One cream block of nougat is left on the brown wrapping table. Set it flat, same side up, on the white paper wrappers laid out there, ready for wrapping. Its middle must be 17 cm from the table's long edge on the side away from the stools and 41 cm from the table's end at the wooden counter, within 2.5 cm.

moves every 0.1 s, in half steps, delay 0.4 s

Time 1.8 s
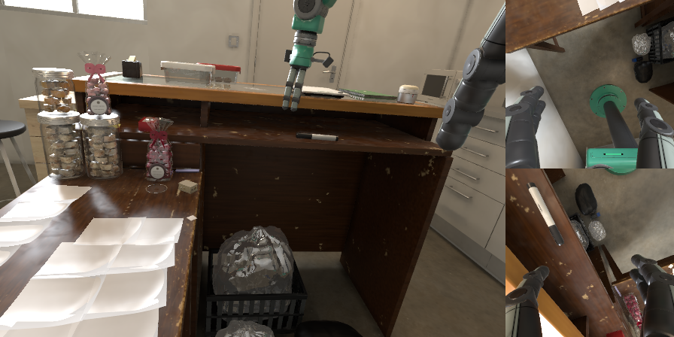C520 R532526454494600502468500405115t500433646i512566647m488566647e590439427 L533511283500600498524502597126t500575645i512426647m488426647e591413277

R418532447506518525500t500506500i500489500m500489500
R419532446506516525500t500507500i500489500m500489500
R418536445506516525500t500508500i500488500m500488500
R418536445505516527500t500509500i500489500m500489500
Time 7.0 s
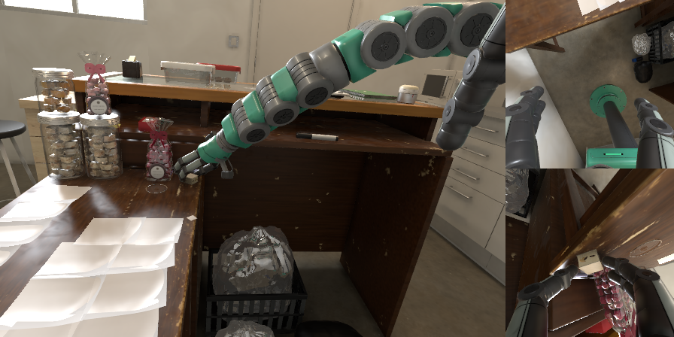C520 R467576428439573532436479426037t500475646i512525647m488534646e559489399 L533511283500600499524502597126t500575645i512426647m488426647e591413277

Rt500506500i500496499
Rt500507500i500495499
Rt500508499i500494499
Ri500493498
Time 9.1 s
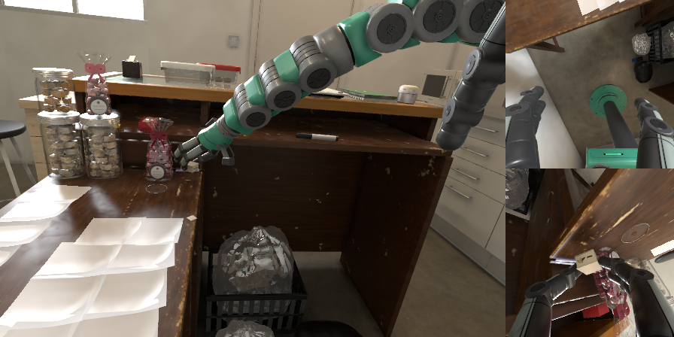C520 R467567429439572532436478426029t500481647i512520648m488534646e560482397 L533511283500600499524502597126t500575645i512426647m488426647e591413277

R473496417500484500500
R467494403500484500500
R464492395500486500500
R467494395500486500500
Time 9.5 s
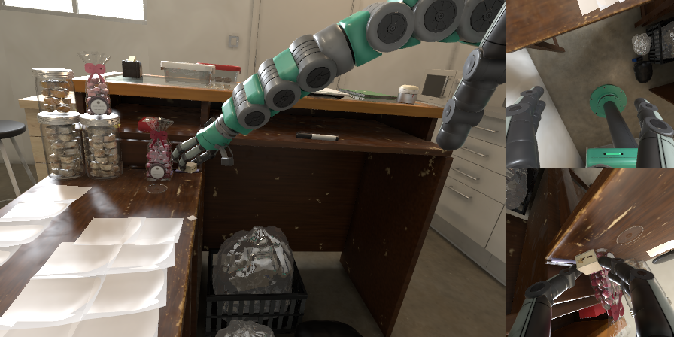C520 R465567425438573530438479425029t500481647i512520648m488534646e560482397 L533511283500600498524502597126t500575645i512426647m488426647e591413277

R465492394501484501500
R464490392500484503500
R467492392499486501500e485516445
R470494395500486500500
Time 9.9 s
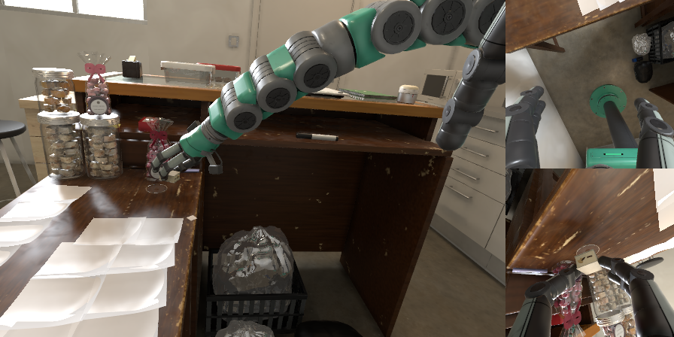C520 R459566404436573523446479418029t500481647i512520648m488534646e557483387 L533511283500600498524502597126t500575645i512426647m488426647e591413277

R468496393500484500500
R468500393499484501500 L500500500
R465494394500486503500
R464496398500486503500e481556452
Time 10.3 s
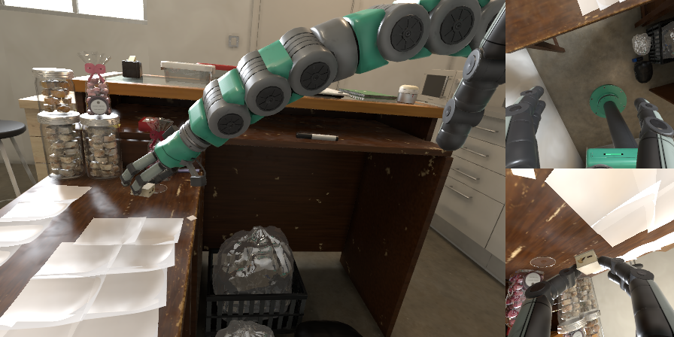C520 R451564381433573516456479413029t500481647i512520648m488534646e554487375 L533511283500600498524502597126t500575645i512426647m488426647e591413277

R470508412499486501500e483554454
R478528430500486500500e486564465
R487538458500490503500
R492544485
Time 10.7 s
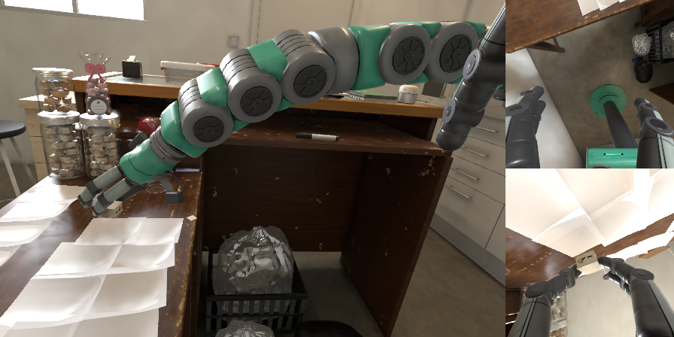C520 R444564358432573509465479409029t500481647i512520648m488534646e551495365 L533511283500600498524502597126t500575645i512426647m488426647e591413277

R497538497
R500532500
R501520501
R500512503
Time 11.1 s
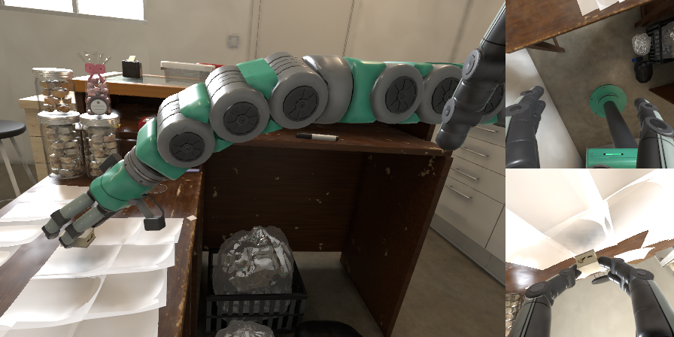C520 R440569345431573503473479406029t500481647i512520648m488534646e548509358 L533511284500600498524502597126t500575645i512426647m488426647e591413277

R500508503
hold
hold
R500500500
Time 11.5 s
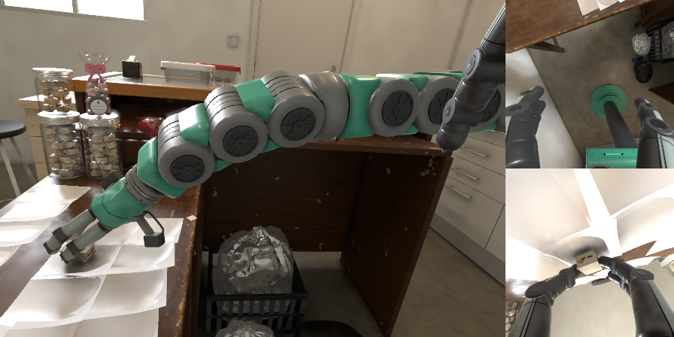C520 R439575345431572503473478406029t500481647i512520648m488534646e548513358 L533511283500600499524502597126t500575645i512426647m488426647e591413276

Rt500504499i500498499
Rt500502500i500499500
Rt500499500i500501500
Rt500498500m500502500
Rt500497500i500501500m500503500
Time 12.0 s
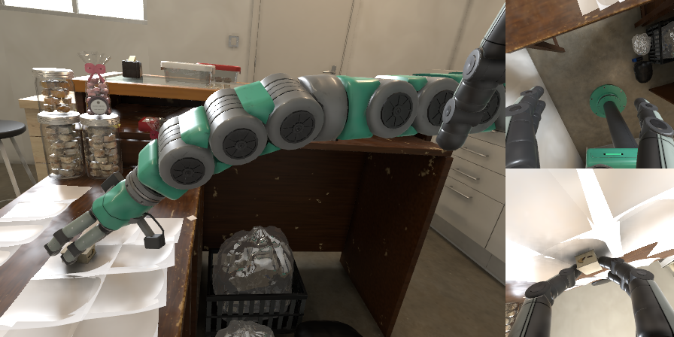C520 R439576345431572503473478406029t500481647i512520648m488534646e547514358 L533511283500600499524502597126t500575645i512426647m488426647e591413277

Rt500497500i500502500m500504500
Rt500494499i500506499m500506500
Rt500492499i500507499m500504500
Rt500494499i500505499m500501500
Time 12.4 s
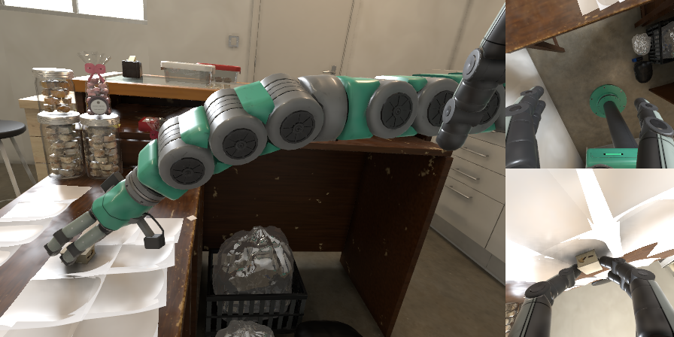C520 R439576345431572503473478406031t500479647i512522648m488534646e547514358 L533511283500600499524502597126t500575645i512426647m488426647e591413277

Rt500497499i500502499m500498500
R500498500m500497500
R500486500m500496500
R500468500m500495500
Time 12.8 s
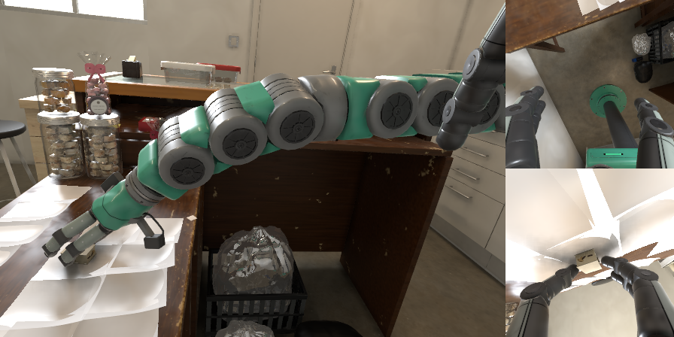C520 R439576345431572503473478406041t500474647i512526647m488539646e547514358 L533511283500600499524502597126t500575645i512426647m488426647e591413277

R506446500m500495500
R513428498m500495500
R524422501m500495500e520422511
R540436504m500495500e530432523
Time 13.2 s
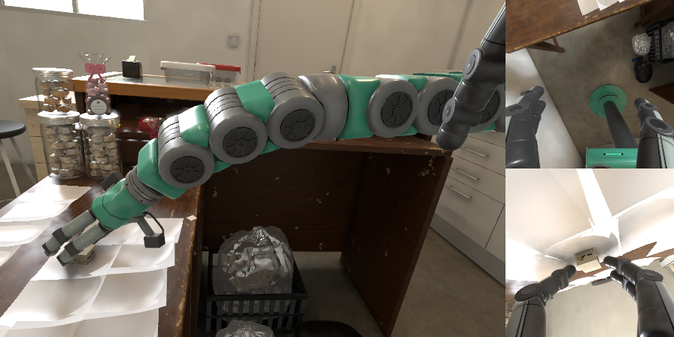C520 R439574345431572503473478406044t500471646i512528647m488537646e547513358 L533511283500600499524502597126t500575645i512426647m488426647e591413277

R547442506m500495500e537428519
R550450505m500497500 L500500500
R540460507500500497500
R521480504 L500500500
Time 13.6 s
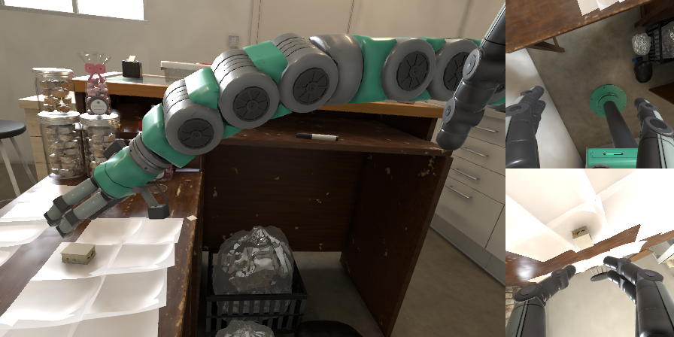C520 R442561345430572503473478406042t500471646i512528646m488532647e550499359 L533511283500600499524501597126t500575645i512426647m488426647e591413277

hold
R501500499 L500500500
hold
hold
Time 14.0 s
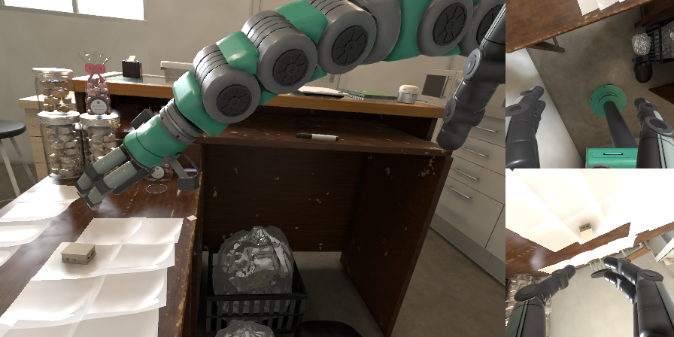C520 R452550347430572503474479406040t500471646i512528646m488528647e558483360 L533511283500600499524501597126t500575645i512426647m488426647e591413276

hold
hold
hold
hold
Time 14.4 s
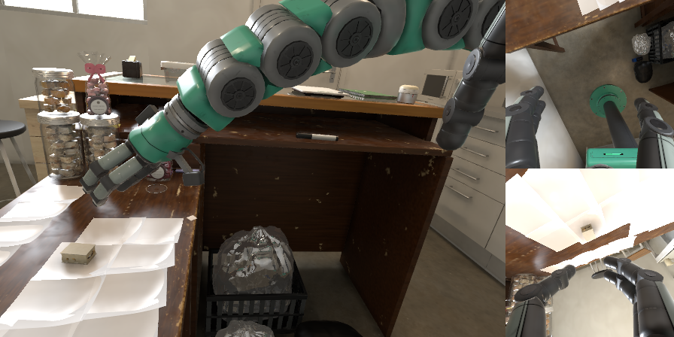C520 R453550347431572503473479406039t500471646i512528646m488528647e559482361 L533511283500600499524502597126t500575645i512426647m488426647e591413277

hold
hold
hold
hold
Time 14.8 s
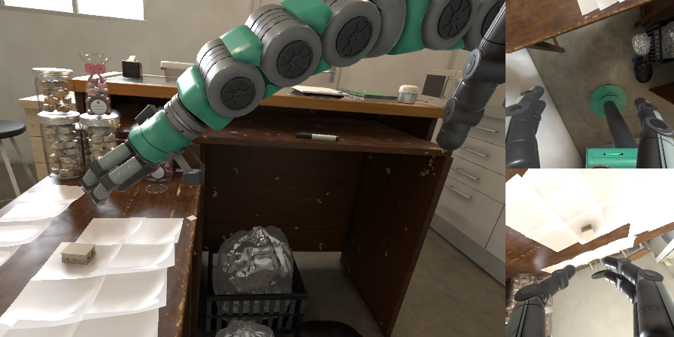C520 R453550347431572503473479406039t500471646i512528646m488528647e559482361 L533511283500600499524502597126t500575645i512426647m488426647e591413277

hold
hold
hold
hold
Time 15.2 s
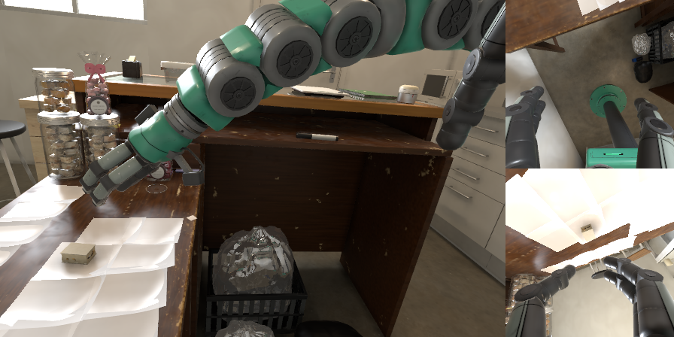C520 R453550347431572503473479406039t500471646i512528646m488528647e559482361 L533511283500600499524502597126t500575645i512426647m488426647e591413277

done
